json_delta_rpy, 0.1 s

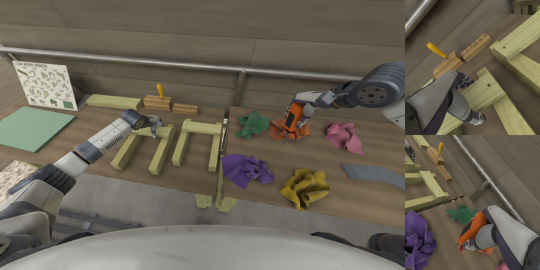R 477 -332 330, 0 0 -100, 97 26 0, 38, tips 12 16 128, 21 69 129, 2 68 125, -10 42 58, -22 41 53. L 630 256 78, 0 0 -100, -98 19 0, 82, tips 16 1 125, 22 -96 126, 4 -96 125, -12 -97 122, -27 -96 107. Base. Head 0 52. Camera 126 0 685, 62 0 -79, 0 -100 0

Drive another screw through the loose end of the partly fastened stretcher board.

{"right": {"grip": 0.23}, "left": {"position": {"x": -0.2, "y": -0.1, "z": 2.7}, "grip": 0.87}}
